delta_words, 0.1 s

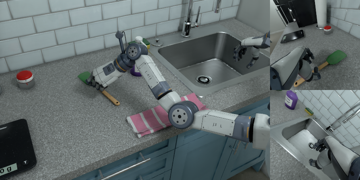R 450 571 884, -5 100 6, -61 -8 79, 40, tips 15 19 124, 21 74 126, 4 74 125, -12 75 122, -28 77 109. L -133 609 784, -23 90 38, 88 3 47, 18, tips 16 -23 106, 17 -69 107, 6 -44 74, -10 -40 65, -21 -39 59. Camera 659, 0 63 77, 100 -1 0

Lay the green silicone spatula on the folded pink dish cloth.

R right 0 open 1t500500500m500500500l500499500 L left 5 down 7 away 8 tipaway 2 ccw 6 close 1t501500501i500498501m500500501r500500501l500500501
